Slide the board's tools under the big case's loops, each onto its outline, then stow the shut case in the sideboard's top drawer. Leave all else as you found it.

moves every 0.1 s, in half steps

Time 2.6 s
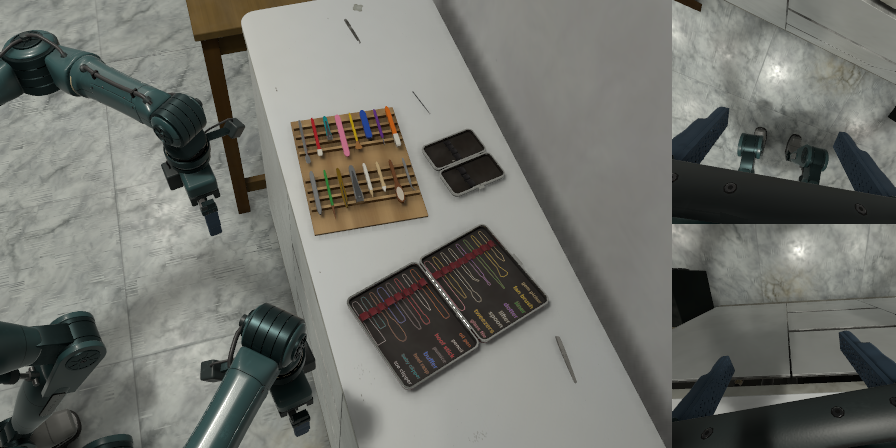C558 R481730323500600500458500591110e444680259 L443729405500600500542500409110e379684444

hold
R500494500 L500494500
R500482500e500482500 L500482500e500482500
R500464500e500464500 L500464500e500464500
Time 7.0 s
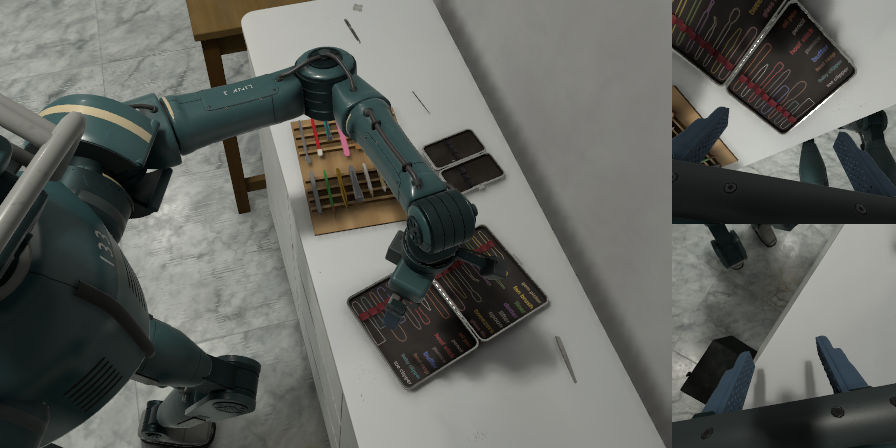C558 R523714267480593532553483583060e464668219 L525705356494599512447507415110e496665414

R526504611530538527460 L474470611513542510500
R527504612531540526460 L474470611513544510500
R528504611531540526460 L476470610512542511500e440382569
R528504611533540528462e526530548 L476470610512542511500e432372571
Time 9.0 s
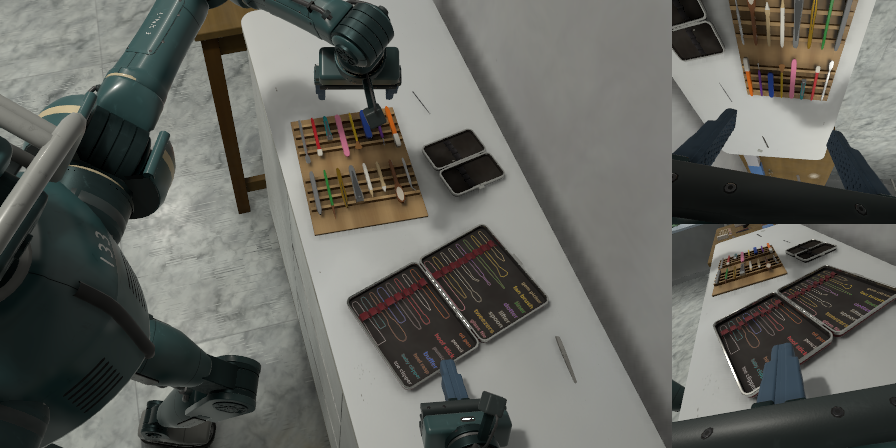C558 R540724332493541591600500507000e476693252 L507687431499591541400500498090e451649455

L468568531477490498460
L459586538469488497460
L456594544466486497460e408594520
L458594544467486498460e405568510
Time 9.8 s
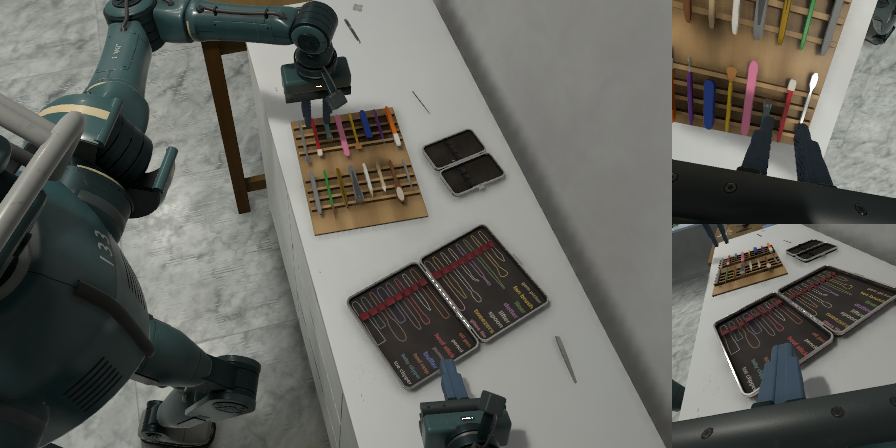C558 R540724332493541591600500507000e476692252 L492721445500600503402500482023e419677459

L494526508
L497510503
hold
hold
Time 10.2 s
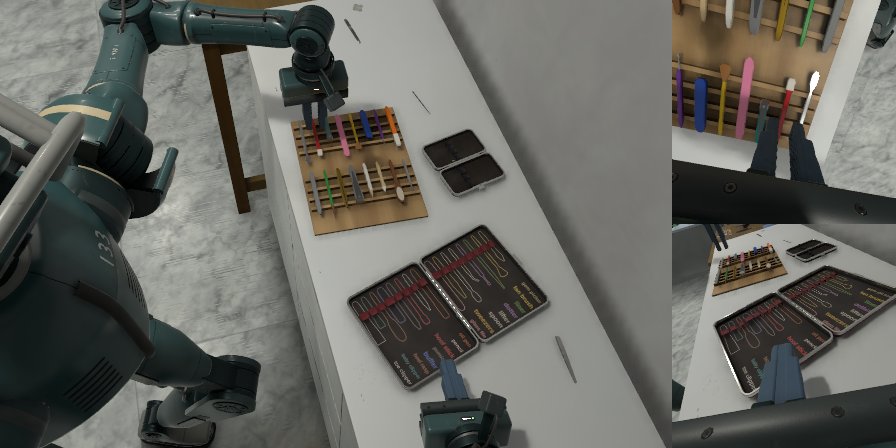C558 R540724332493541591600500507000e476692252 L491724446500600500402500481013e417678459

R498514504500502500500 L500508497
R498526510500504500500 L502518496
R496532511500504500500 L502526493
R498528510 L502526493
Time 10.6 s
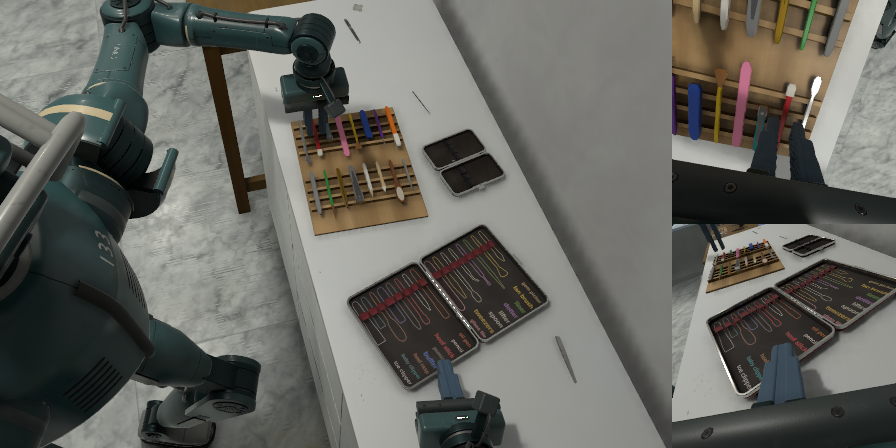C558 R540729333495541591600500505000e475695252 L491728445500600500402500481013e417677459

R497524505500502500500 L501526494
R498518501 L500524497
R502516499 L502518499
R502514499 L500514500
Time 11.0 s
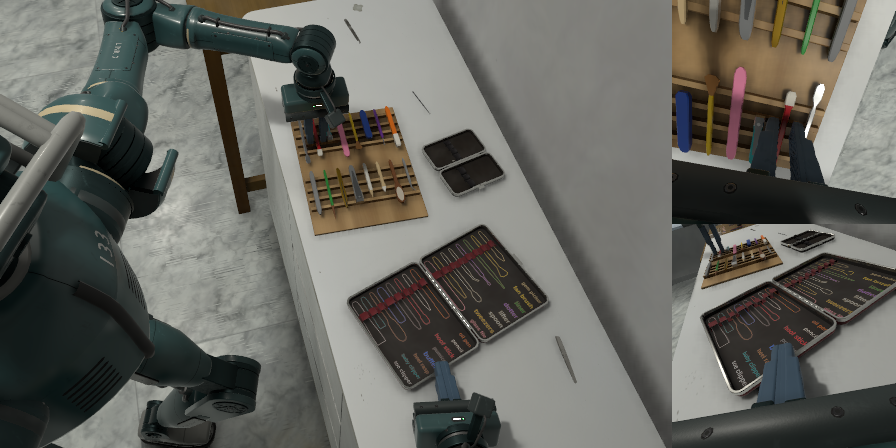C558 R540731334496540591600500504000e474696253 L491733445500600500402500481013e417677459

hold
hold
hold
L502500499500500500487
hold
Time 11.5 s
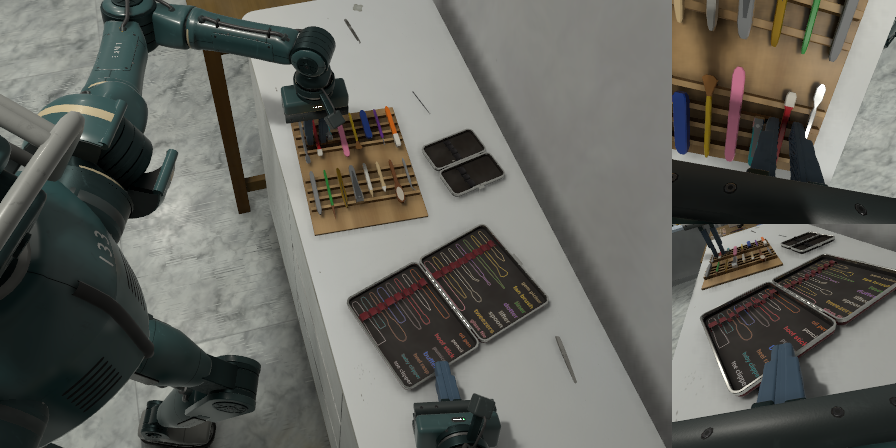C558 R540731334496540592600499504000e474697254 L491733445500600500402500481010e417677459

hold
hold
L501488502e499508498
L502468499
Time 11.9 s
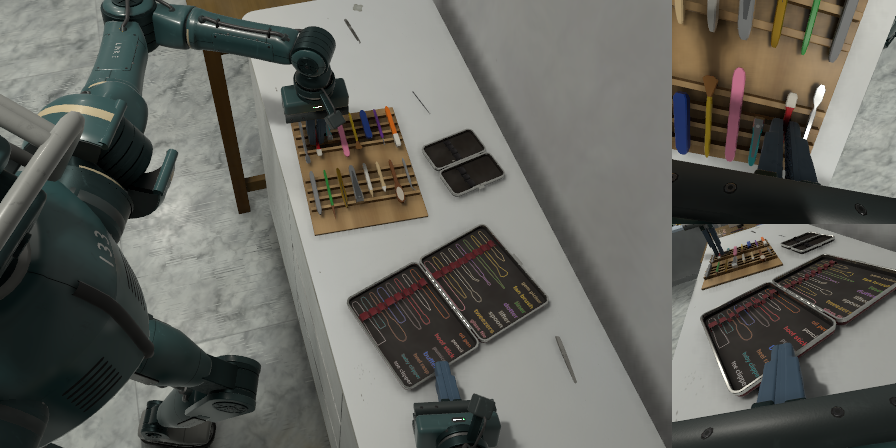C558 R540731334496540592600499504000e474697254 L491733445500600500402500481005e417677459

L511458478500498500500
L527466444500494500500
L542480419500492500500
L546492408498490501500
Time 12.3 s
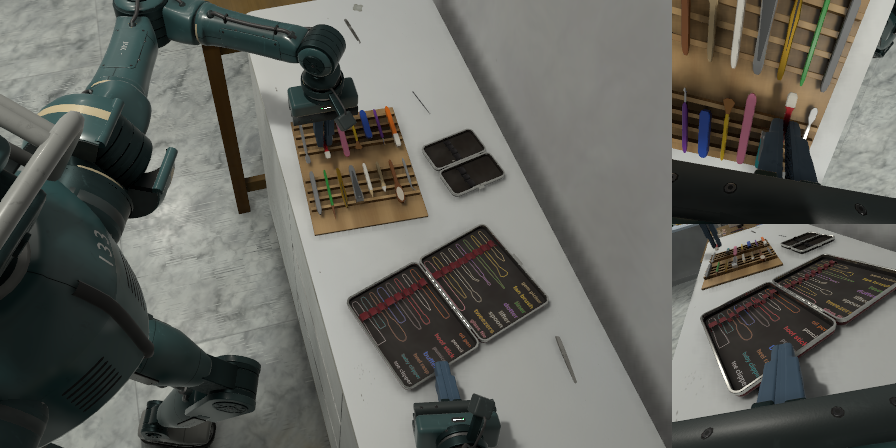C558 R540731334496540592600499504000e474697254 L496725435501600501403501477005e425673460

L547500402497490500500
L547504402497490500500
L549504401497490500500
L549502401497488500500
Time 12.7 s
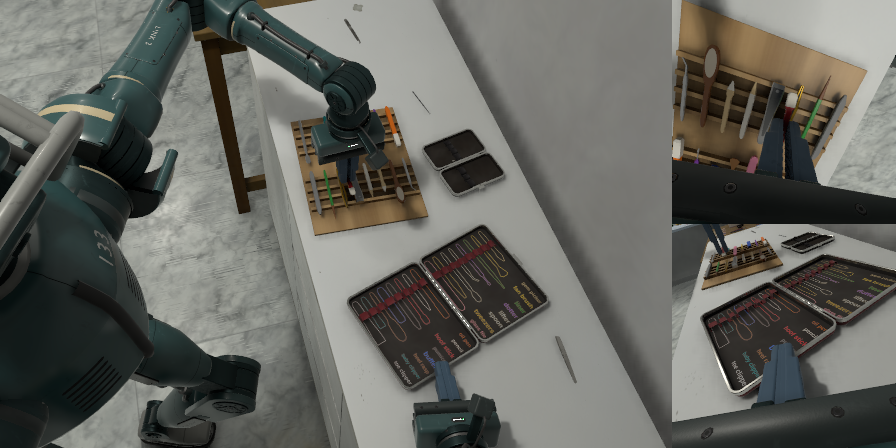C558 R540731334496540592600499504000e474697254 L505726417500600500404500471005e445662458

L548502404499488498500
L550502403499490498500
L551502402497490500500
L550502400497490500500
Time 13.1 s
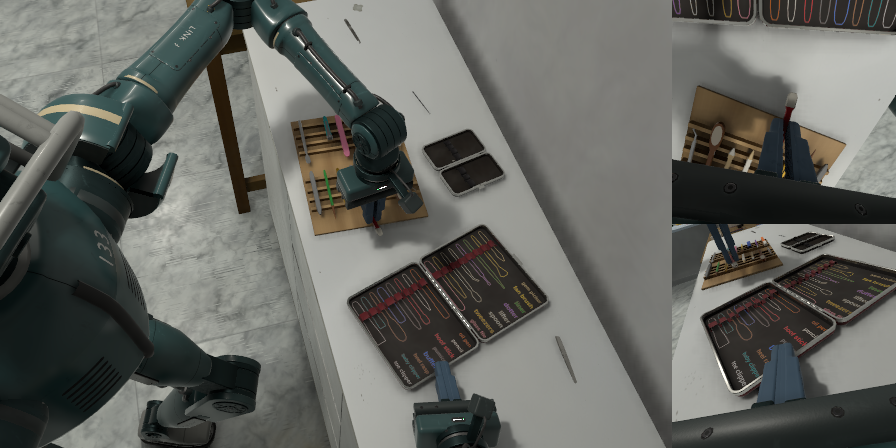C558 R540731334496540592600499504000e474697254 L516726395501600499407500463005e466653449

L549502401497490500500
L547502402499490498500e577478424
L548502404499490498500
L550502403497490500500
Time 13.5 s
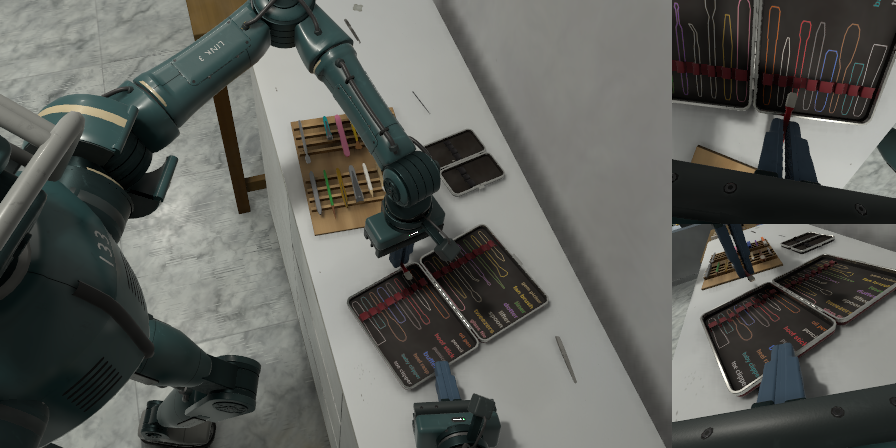C558 R540731334496540592600499504000e474697254 L527727374501600499410500456005e483649433

L548504404497490500500
L548504407499490498500
L539506422499492498500
L528514446499494498500e525504446
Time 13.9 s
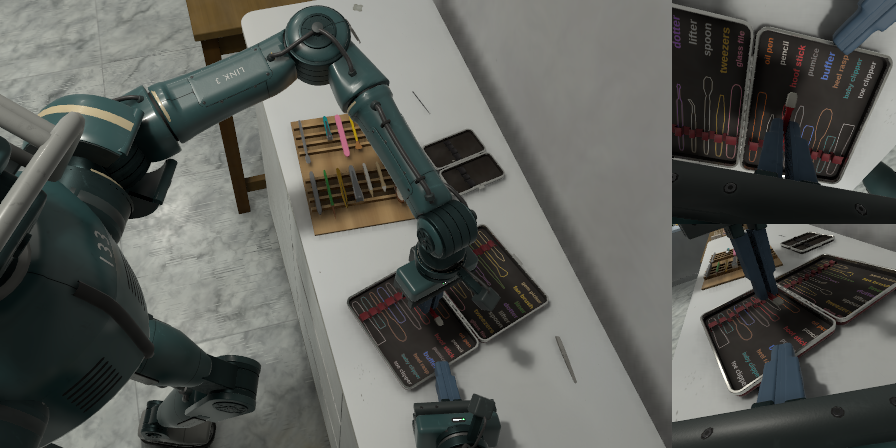C558 R540731334496540592600499504000e474697254 L535727357501600498413500450005e494651416

L516514472
L505508491499498498500
L502502499
hold
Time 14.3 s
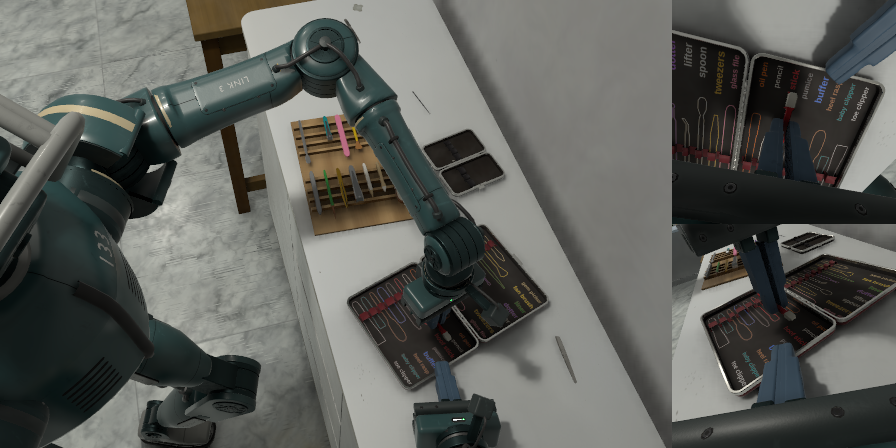C558 R540731334496540592600499504000e474697254 L538729351502600497415500448005e496651412

hold
hold
L498516501
L498530504
L495534507
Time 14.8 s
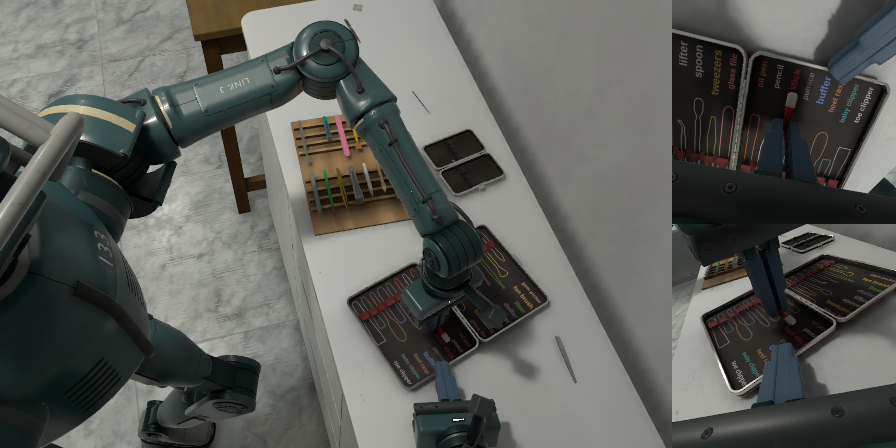C558 R540731334496540592600499504000e474697254 L538732352502600497415500448005e496652412

L495524509
L493514513
L491504518
L488502520
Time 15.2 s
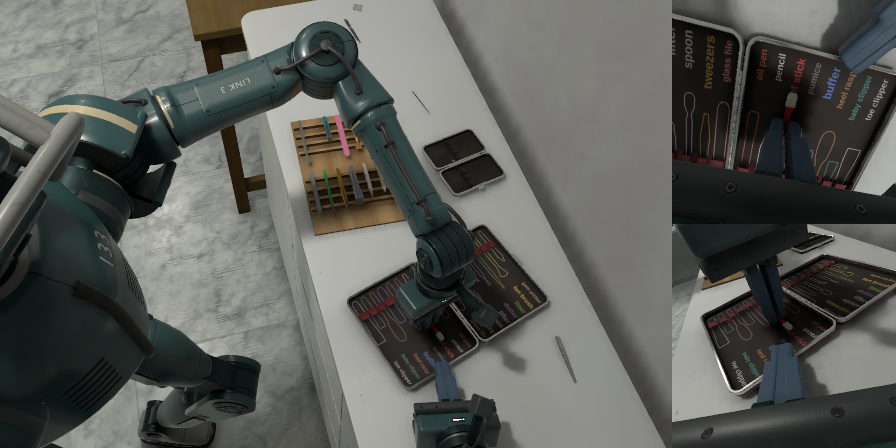C558 R540731334496540592600499504000e474697254 L536735354502600497414500448005e495654415

L488500520
L487502526503500503500
L484502528
L485502525504500502500
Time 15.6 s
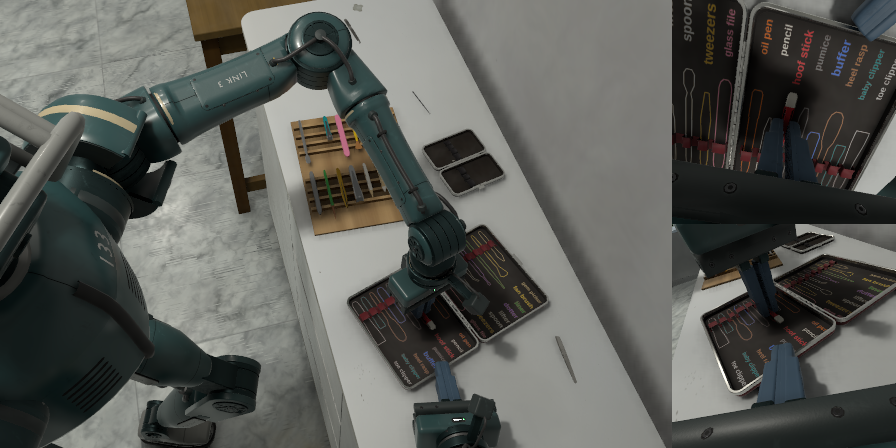C558 R540731334496540592600500504000e474697254 L533736359501600498414500448005e493653419

L490500519
L496500511
L498500504500500500510
L500500500500502500506
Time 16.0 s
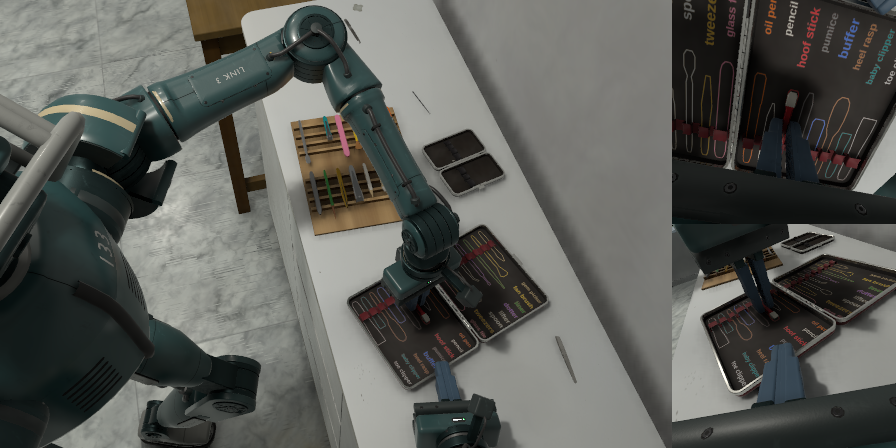C558 R540731334496540592600499504000e474697254 L531736362501600499415500448011e492653421

hold
hold
hold
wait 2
L501478502e499486498
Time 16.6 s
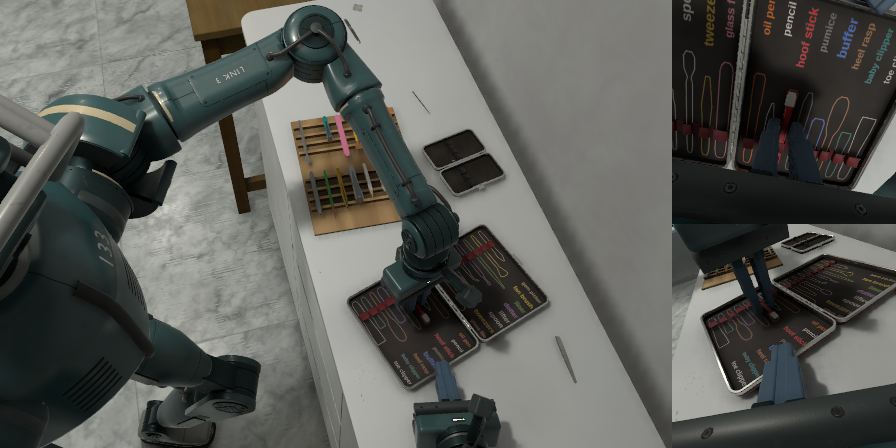C558 R540731334496540592600499504000e474697254 L531736362501600499414501449011e492653421

L502454509e490476510
L503450542500506500500e477476532
L505462579501512502500
L505480604501516502500
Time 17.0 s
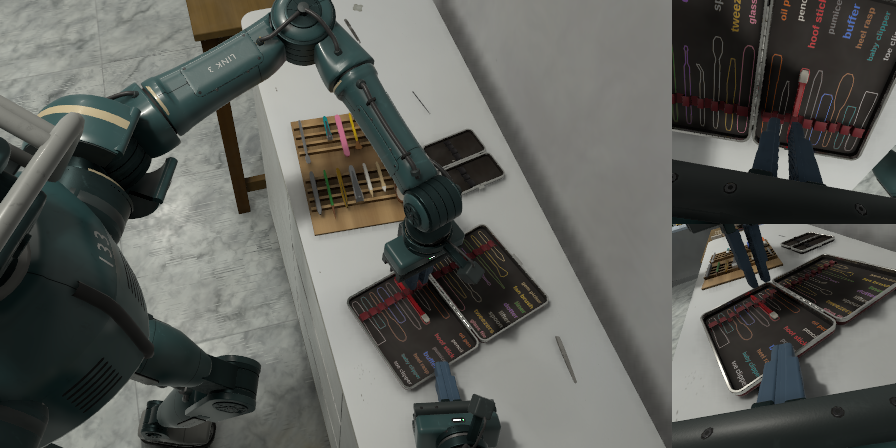C558 R540731334496540592600499504000e474697254 L532727370501600500412501452011e487649428

L506492611500518500500
L507500616500520500500
L507500613503520500500e451506550
L507500616503520500500
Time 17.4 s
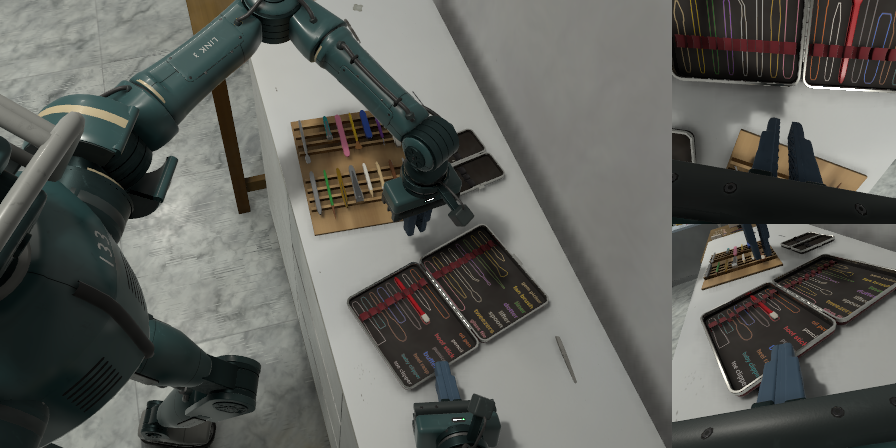C558 R540731334496540592600499504000e474697254 L533725394501600500406500465011e476652441

L507498613503518500500
L505500614501518502500
L506504603501518502500
L504516574503514500500
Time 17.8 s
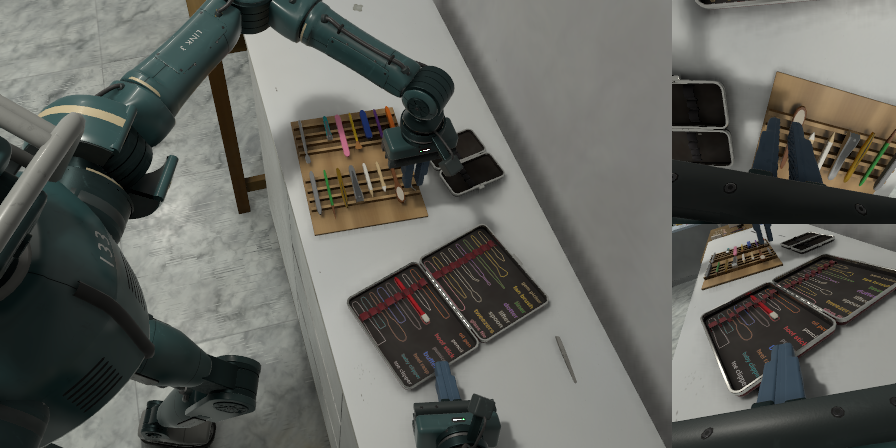C558 R540731334496540592600499504000e474697254 L533725417500600500403500478011e466655448

L503524542
L502518519
L502508506500500500500
hold
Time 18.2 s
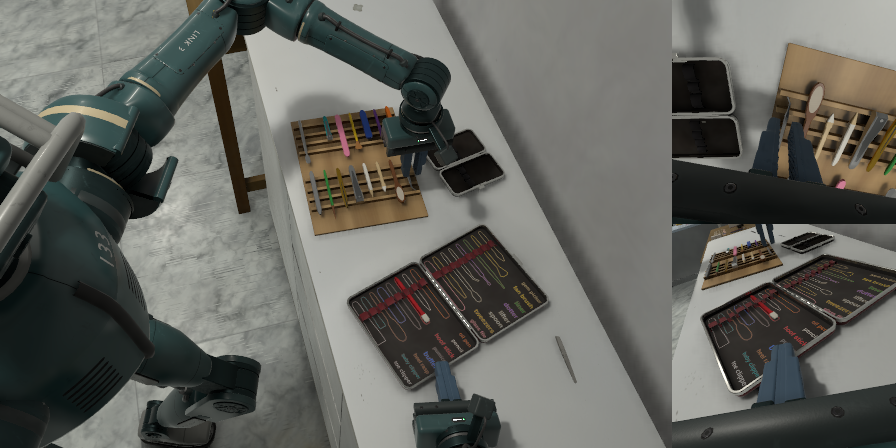C558 R540731334496540592600499504000e474697254 L534728423500600501402500481011e465656449

hold
L500512497
L501522494501498502500e506496495
L501526494
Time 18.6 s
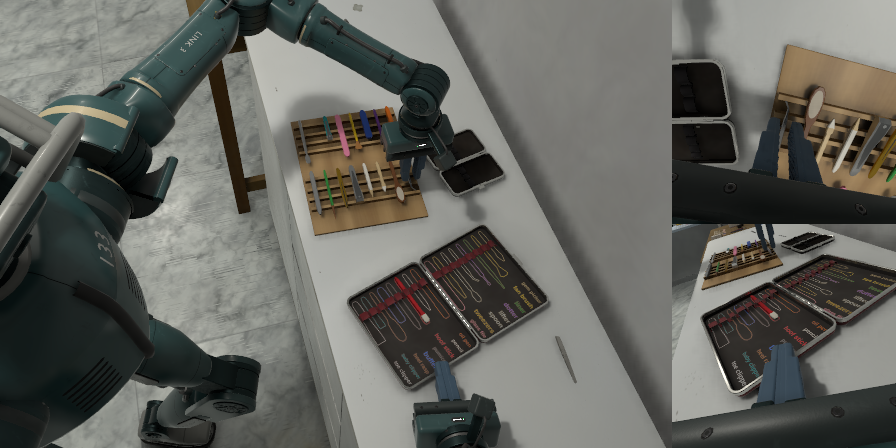C558 R540731334496540592600499504000e474697254 L533731422500600501402500480011e466656449

L502518496
L502512499
hold
hold
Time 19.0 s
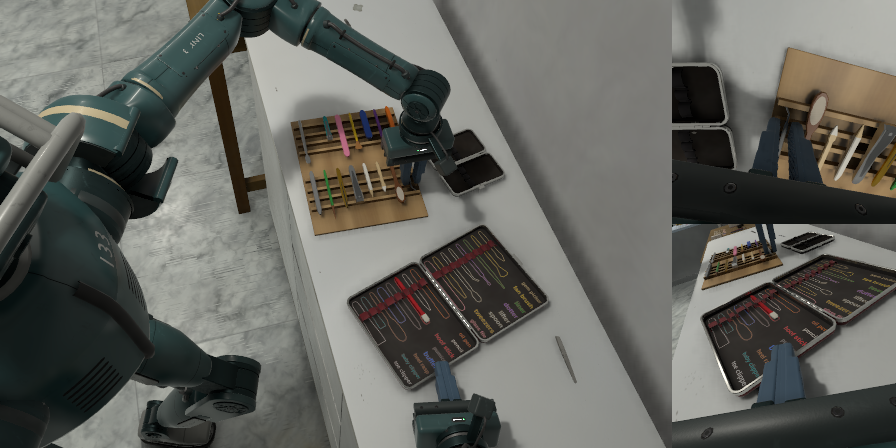C558 R540731334496540592600499504000e474697254 L534733422500600501402500480011e467656448

L500502500500500500489
hold
hold
hold
L500498500
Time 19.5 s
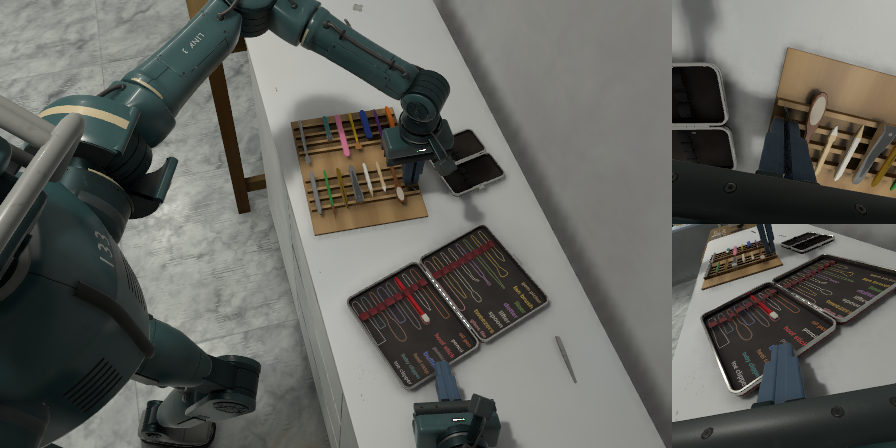C558 R540731334496540592600499504000e474697254 L534733422500600501402500480004e467656448

L500480500
L505462493500498500500
L518460468497494500500
L532470438497490500500
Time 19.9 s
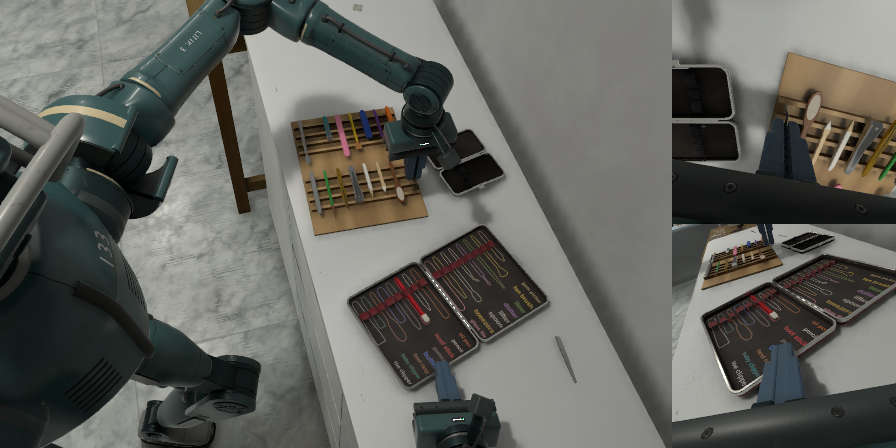C558 R540731334496540592600499504000e474697254 L535727419500600500402500478004e467655448

L541486418498486501500
L544498408500484500500e564482443
L545506407499484498500
L548504407497484497500
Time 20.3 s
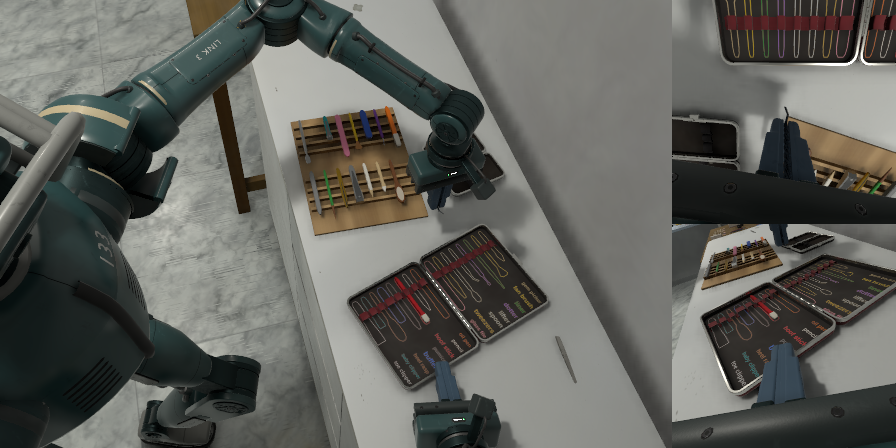C558 R540731334496540592600499504000e474697254 L544726401500600500405500468004e480652437

L545506407497482500500
L545504407497484500500
L547506405497484500500e549502421
L546506408497484497500e545504419
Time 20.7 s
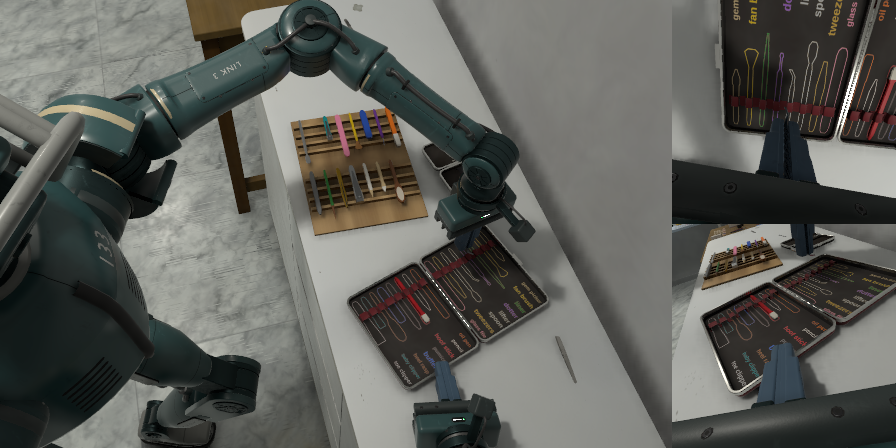C558 R540731334496540592600499504000e474697254 L554727381500600498410500456004e492653422

L541510418497484497500e538512426
L534516428499488498500e532514428
L523526455499492498500
L512532483
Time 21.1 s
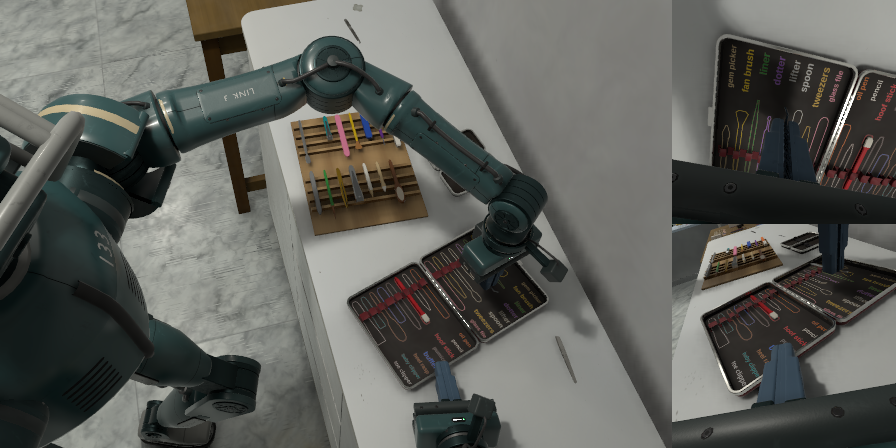C558 R540731334496540592600499504000e474697254 L561730367502600498414500448004e498655408

L504524499
hold
R499512498 L500502500
hold
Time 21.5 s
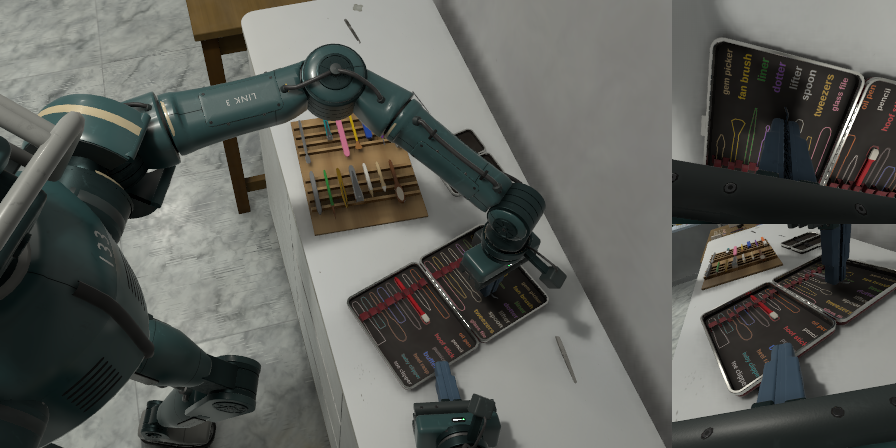C558 R540731334496540592600499504000e474697254 L561733366502600497415501448004e499657407

hold
L500508503
L497516505500502500500
L493516511
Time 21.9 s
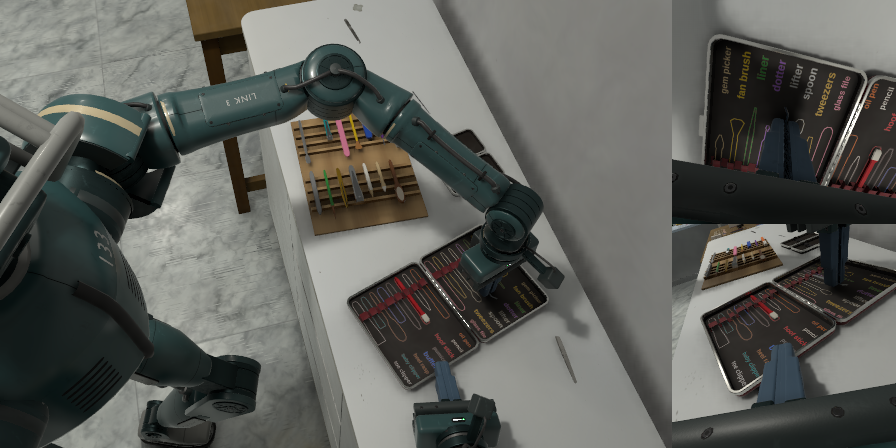C558 R540731334496540592600499504000e474697254 L561734367503600497414501448004e498658408

L490508516
L488504520
L488502523501500502500
L486502527
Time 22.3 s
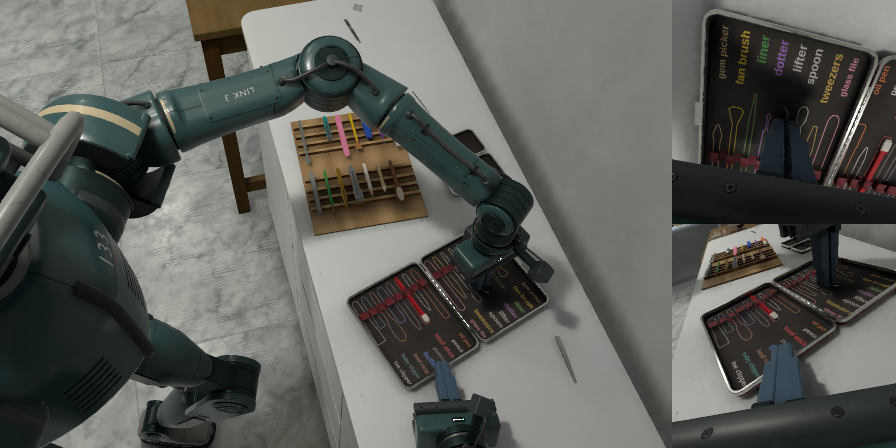C558 R540731334496540592600499504000e474697254 L558735371502600497414501449004e497657412

L483502529503500503500
L484502528504500502500
L490502519
L495502509
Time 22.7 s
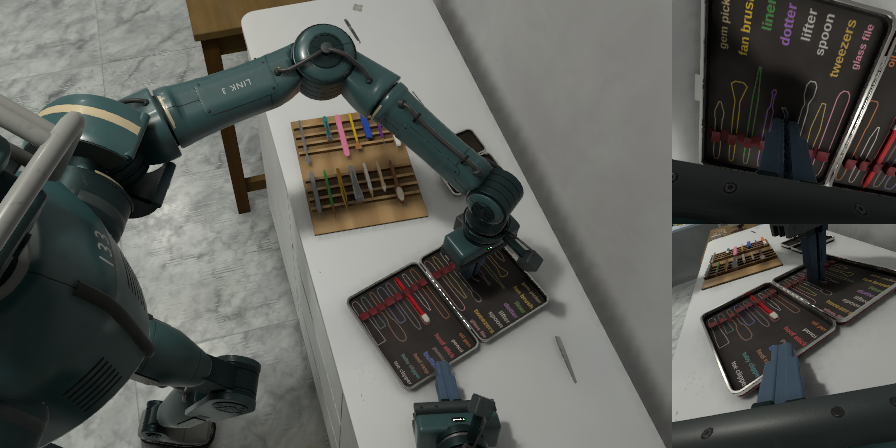C558 R540731334496540592600499504000e474697254 L555736376502600499414501449004e495657417

L498500504500500500510
L500500500500500500506
hold
L502502499
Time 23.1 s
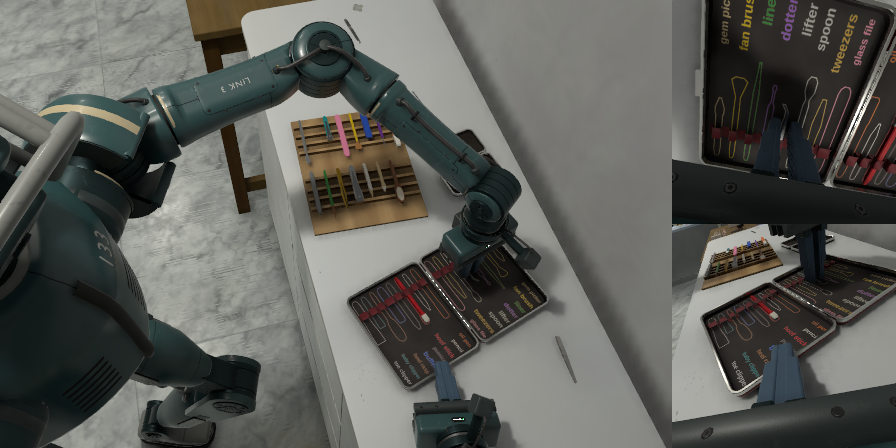C558 R540731334496540592600499504000e474697254 L555735377502600499414501449009e495656417

hold
hold
hold
L500478500
L495456504500502500503
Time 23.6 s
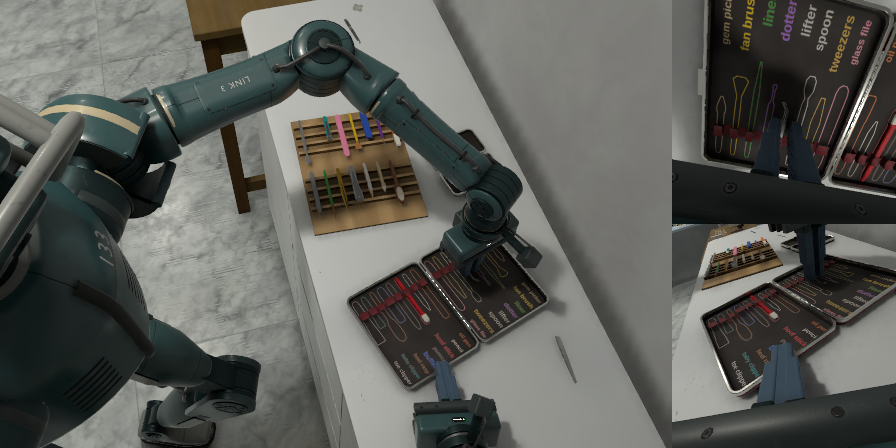C558 R540731334496540592600499504000e474697254 L555733377502600499414501449009e494656417

L471450521500506500500e476466537
L442462542501510502500e458468565
L419478556501514502500e443478582
L413492561501516502500e434488584
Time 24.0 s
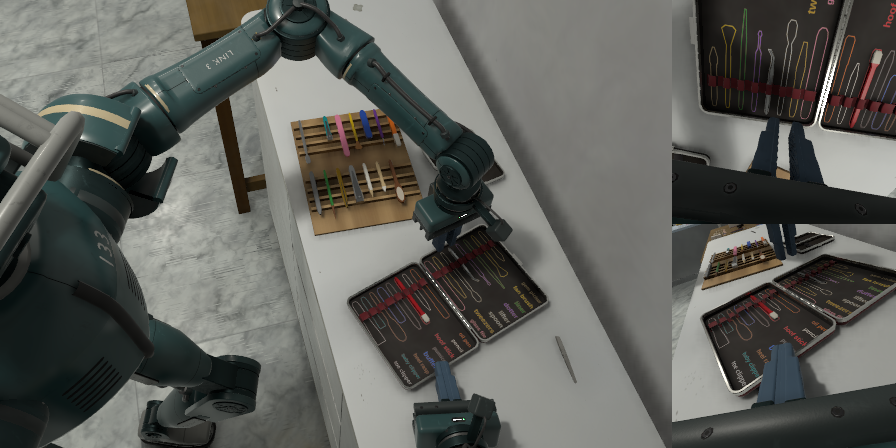C558 R540731334496540592600499504000e474697254 L542726385502600500410501456012e486650429

L410500560501516502500
L408500562500516503500
L410500563500514503500
L410500563501514502500
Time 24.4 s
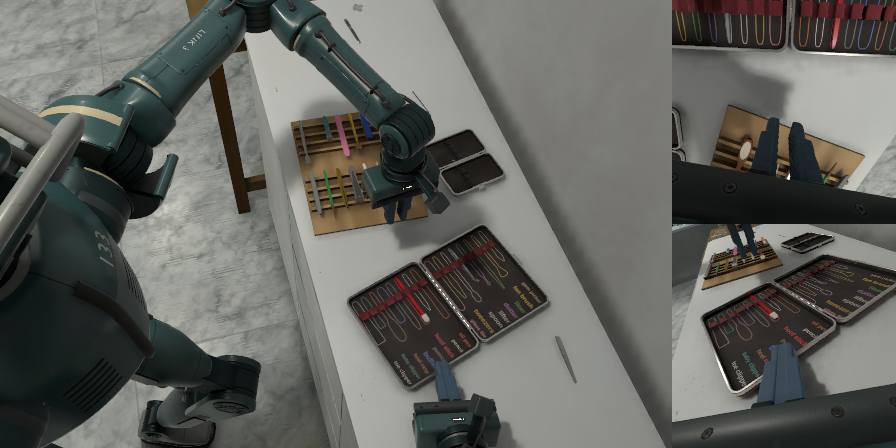C558 R540731334496540592600499504000e474697254 L522725398501600500406501466012e470652446

L410500563501516502500
L410500563501516502500
L411500562501516502500
L419504556501514502500
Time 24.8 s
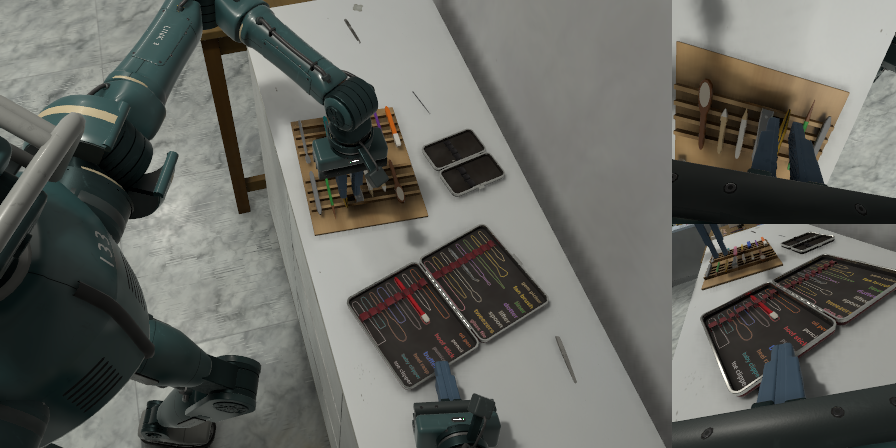C558 R540731334496540592600499504000e474697254 L503725411501600500403501477012e448661457

L443514541501510502500
L469524522
L489518509501502502500
hold
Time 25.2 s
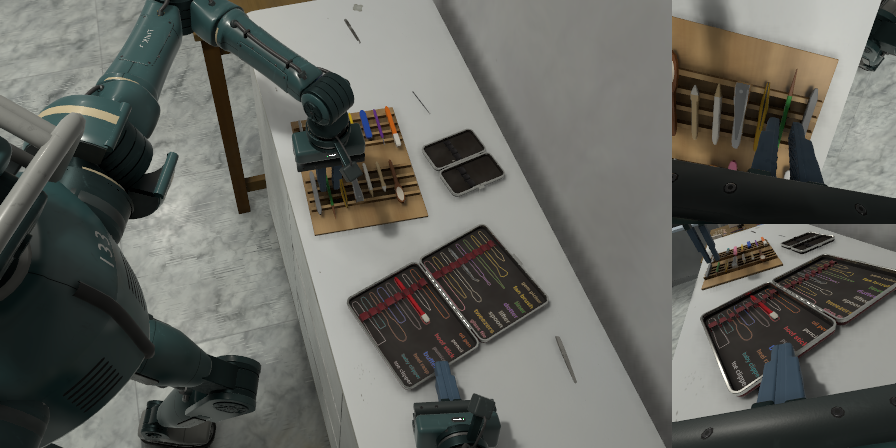C558 R540731334496540592600499504000e474697254 L497728415501600500402501481012e437666460

hold
L502514499501498502500
L502526499
L502526499
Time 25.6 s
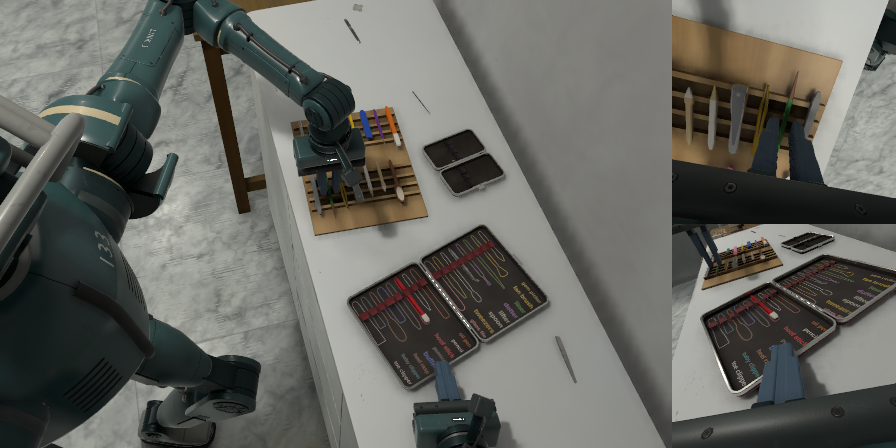C558 R540731334496540592600499504000e474697254 L497732415500600501402500480012e438666460

L500520497
L502512499
hold
hold
L500500500501500502488
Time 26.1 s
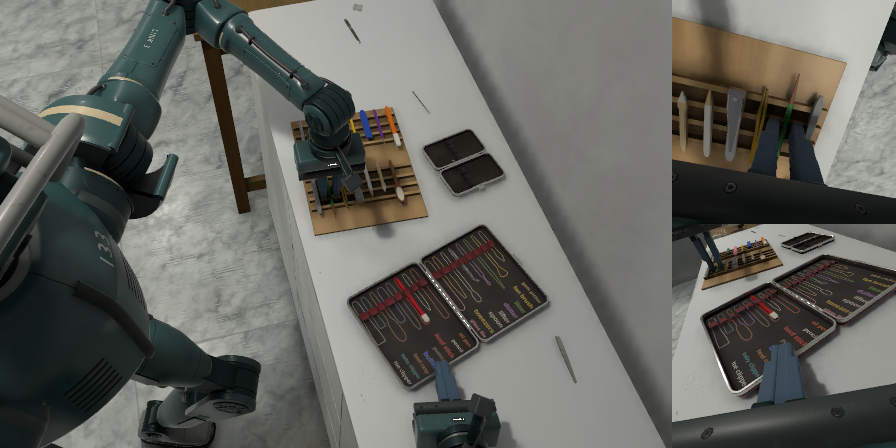C558 R540731334496540592600499504000e474697254 L497733414500600501402500480012e439666460

hold
hold
hold
L502498499
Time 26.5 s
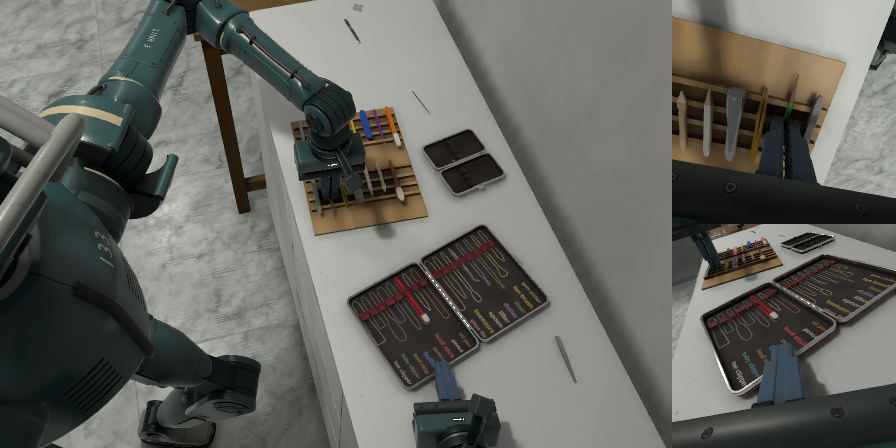C558 R540731334496540592600499504000e474697254 L497733414499600502402500480004e439665460

L503476497
L511456494500498500500
L541458474499494498500
L573474454497490500500
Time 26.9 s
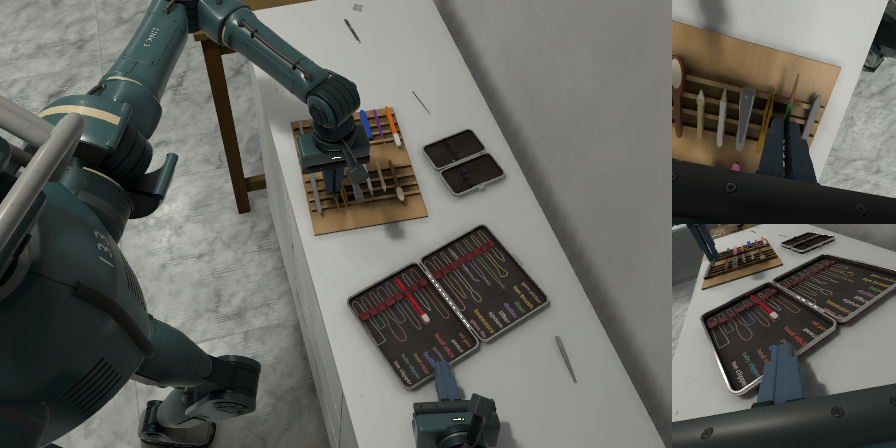C558 R539731334496540592600499504000e474697254 L501727412500600501402500478004e442664459

L593492440498488501500
L599500438499486498500
L599504438497486497500
L600504436497486497500e595476436
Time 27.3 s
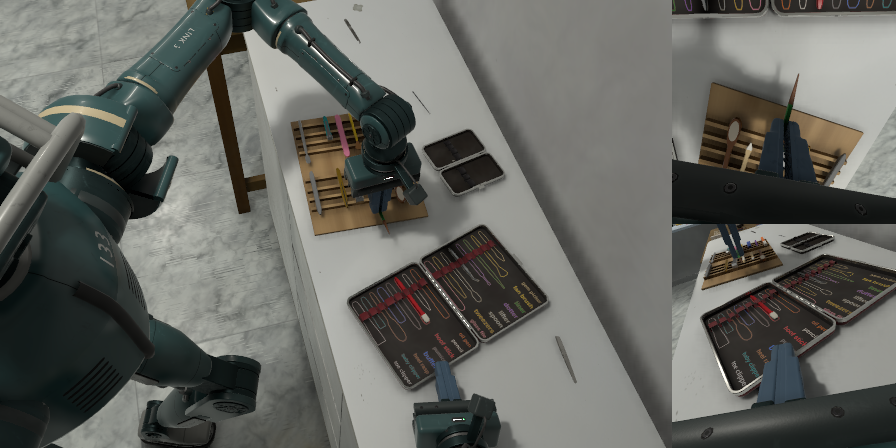C558 R540731334496540592600499504000e474697254 L520726400500600500405500469004e465656449

L600504436499486498500e592476426
L602504438499486498500
L600504439497486497500
L600504439497486497500
